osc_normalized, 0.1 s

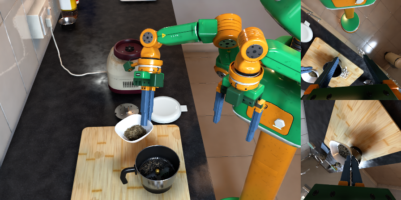R 403 -236 148, 50 36 -79, -87 18 -47, 3. L 330 -16 223, 0 0 -100, 0 100 0, 80. Camera 864 207 775, -56 -52 -65, -68 74 0

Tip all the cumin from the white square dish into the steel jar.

[-0.032, 0.062, 0.010, 0.048, 0.041, 0.101, 1.00, 0.000, 0.000, 0.000, 0.000, 0.000, 0.000, -1.00]
